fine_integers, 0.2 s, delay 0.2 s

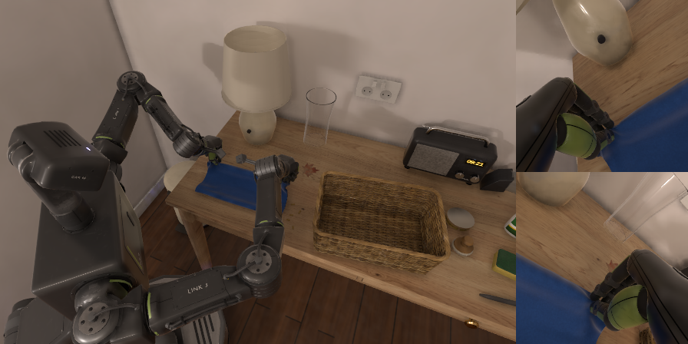R 574 131 67, 10 9 -99, 73 67 14, 0, tips 15 36 124, 22 49 125, 3 46 125, -12 47 121, -27 49 110. L 397 304 65, 8 9 -99, -67 -73 -13, 0, tips 16 -35 124, 21 -50 125, 4 -48 126, -13 -47 122, -28 -49 110. Camera 263 -506 863, 23 64 -73, 93 -36 -3
57388,13092,6692,12354,28175,1889,0,1541,3602,12388,2152,4930,12534,329,4647,12517,-1248,4664,12147,-2719,4921,10964,39663,30381,6491,-28191,10906,-649,0,1559,-3530,12388,2133,-4952,12542,389,-4751,12590,-1258,-4704,12197,-2799,-4929,10953

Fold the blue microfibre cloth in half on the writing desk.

58761,14320,4046,12091,27302,4274,0,2101,7583,10191,1786,2457,11273,516,3621,11901,-1248,4660,12147,-2710,4919,10965,41030,31726,3870,-26597,10299,-1640,0,2039,-7501,10238,1823,-2537,11263,547,-3540,11853,-1256,-4736,12193,-2787,-5016,10952
